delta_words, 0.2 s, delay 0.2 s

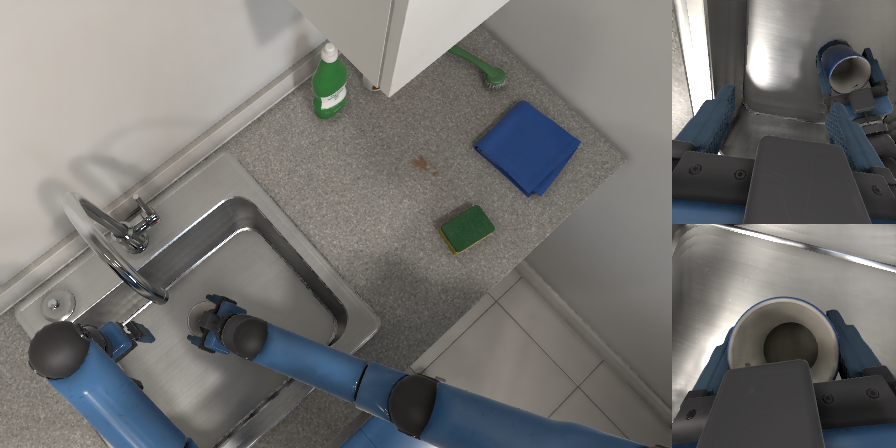R -271 1171 117, -58 78 23, 37 0 93, 82. L -362 966 34, 0 100 0, 75 0 66, 94. Camera 1978, 1 96 27, 100 -1 0

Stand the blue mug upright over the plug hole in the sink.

R down 2 close 10 L down 2 tipaway 0
